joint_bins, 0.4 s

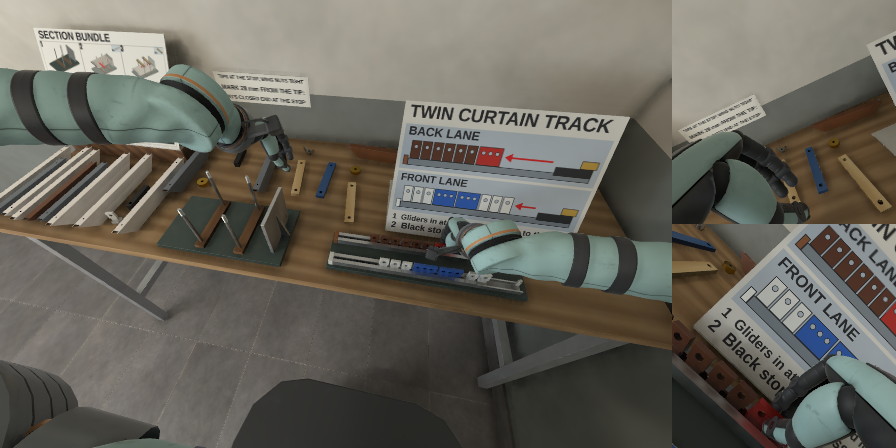R joints 70 57 -83 117 50 -81 118, 495 -147 47, 10 4 -99, 100 -3 10, 0, tips 13 32 104, 18 45 105, 4 46 105. L joints 94 82 -82 128 79 -68 118, 492 191 237, 12 -33 -94, -97 -23 -5, 16, tips 13 -25 104, 17 -53 105, 3 -53 105. Torso joints 267. Base. Head 12 46. Camera 124 16 548, 61 14 -78, 20 -98 -2

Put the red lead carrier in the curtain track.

133 122 125 126 130 124 134 0 128 128 128 128 128 128 128 128 128 128 128 128 128 128 128 128 50 128 128 128 128 128 128 128 128 128 128 128 128 128 128 128
